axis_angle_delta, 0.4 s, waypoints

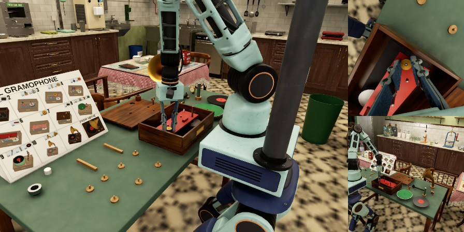R 334 -55 90, 0 0 -100, 67 75 0, 23. Base. Camera -115 661 530, 46 -78 -42, -85 -52 3

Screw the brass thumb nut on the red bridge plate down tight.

position: 0.0 0.0 0.0; gripper: 3.6
base: 0.0 0.0 0.0
